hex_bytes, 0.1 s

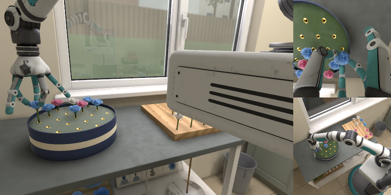R -368 183 549, 0 100 0, -89 0 46, 38, tips 0 -27 146, 90 -29 145, 16 22 147, -16 22 146, -100 -33 140. Base. Camera 347, 1 28 96, 100 -3 0

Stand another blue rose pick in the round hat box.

7FB7FE81F800800800DAB800800800800800800800800800800800800800800800800800800
